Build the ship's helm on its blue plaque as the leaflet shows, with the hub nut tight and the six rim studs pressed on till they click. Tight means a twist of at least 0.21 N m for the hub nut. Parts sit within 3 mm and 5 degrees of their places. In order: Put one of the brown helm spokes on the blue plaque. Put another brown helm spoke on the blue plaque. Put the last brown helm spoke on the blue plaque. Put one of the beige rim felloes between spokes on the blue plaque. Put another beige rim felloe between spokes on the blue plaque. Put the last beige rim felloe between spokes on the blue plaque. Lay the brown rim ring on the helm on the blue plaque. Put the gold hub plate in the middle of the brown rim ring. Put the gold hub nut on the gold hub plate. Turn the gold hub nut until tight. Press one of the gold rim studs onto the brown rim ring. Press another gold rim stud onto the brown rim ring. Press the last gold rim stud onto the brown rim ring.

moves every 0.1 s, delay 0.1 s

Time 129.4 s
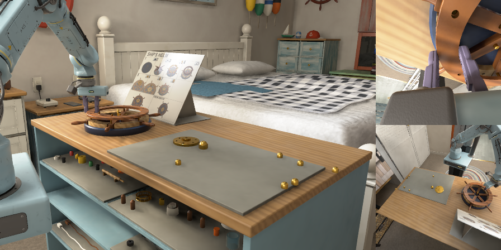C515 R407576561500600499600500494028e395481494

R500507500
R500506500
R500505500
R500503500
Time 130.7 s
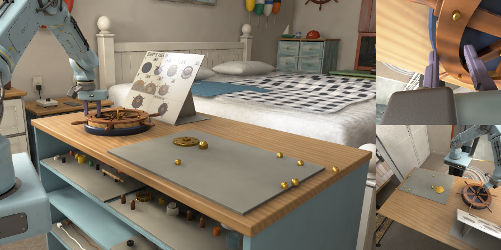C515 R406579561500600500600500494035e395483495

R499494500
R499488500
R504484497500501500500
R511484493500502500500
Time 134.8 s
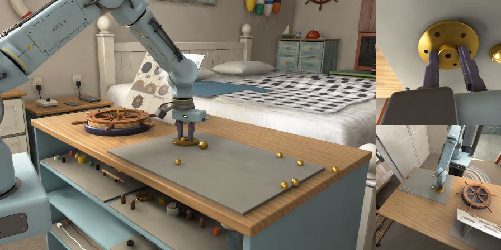C515 R495585508500600500585500447027e444482473

hold
R499496500
R499489501
R497480503
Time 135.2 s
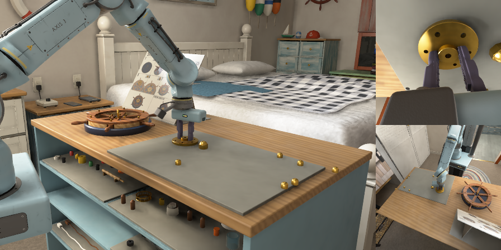C515 R494584509500600500585500447027e444481473

R491475507
R482472515500498500500
R472471523500496500500
R464475530500496500500
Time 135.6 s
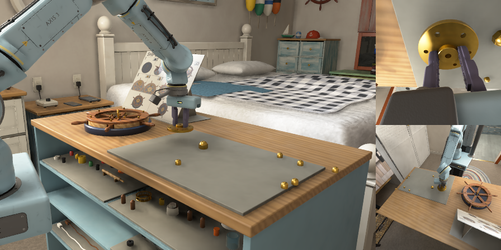C515 R489574513500600500586500448027e439476472

R458479534500496500500e469491512
R455483536500495500500
R454487537500494500500
R455490536500495500500
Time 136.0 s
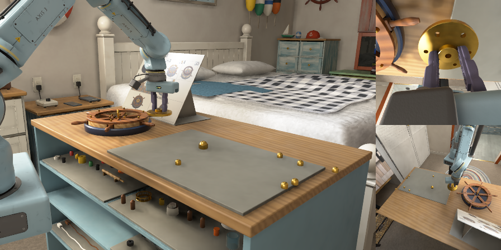C515 R471566528500600500589500454027e426472476

R453492538500495500500
R453494537500495500500
R455497536500495500500
R459500533500495499500
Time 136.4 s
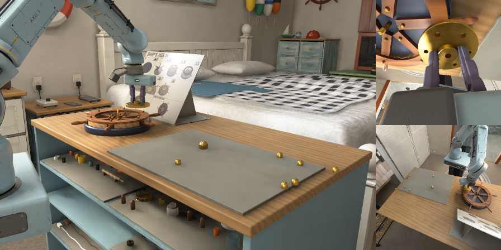C515 R450563545499600500592501461027e416473483

R461502531500496500500
R468505525500497500500
R476508519500497500500
R483510513
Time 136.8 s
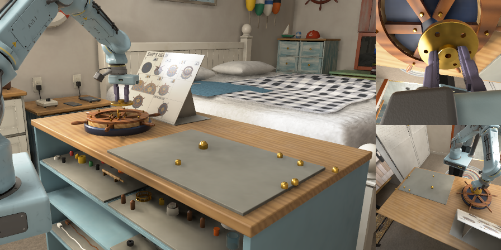C515 R435565557500600500594500467027e408478489

R491509508500499500500
R496506503
hold
hold
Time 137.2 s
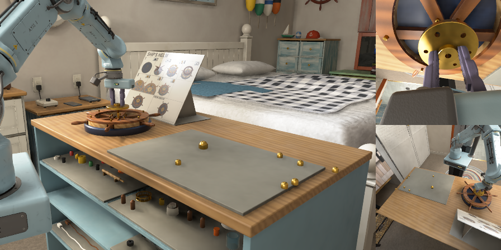C515 R432568561500600500595500468027e406482493

hold
R500499500
R500500500
R500502500
R500504500500500499500
R500504500
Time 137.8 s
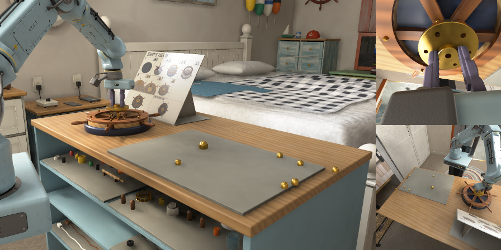C515 R432569561500600500595500468027e406482493

R500505500
R501507499
R501509499
R500508500
